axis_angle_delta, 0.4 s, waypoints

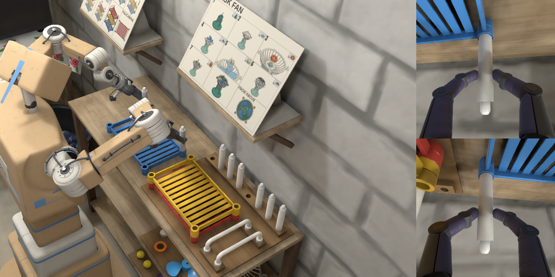R 555 -98 113, 70 8 -71, -10 100 1, 19, tips 0 -18 146, 0 17 146. L 555 204 114, 68 -10 -72, 11 99 -3, 17, tips 0 17 145, 0 -17 146. Base. Camera -288 -1378 1528, 45 58 -68, 82 -58 4

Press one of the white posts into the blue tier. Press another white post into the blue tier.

right position: -0.1 0.0 -0.1; gripper: 3.7; thumb: 0.0 -1.1 0.0; index: 0.0 1.2 0.0
left position: -0.2 -0.1 -0.3; rotation: -0.85 -0.09 -0.51 0.1; gripper: 3.7; thumb: 0.0 1.3 0.0; index: 0.0 -1.2 0.0
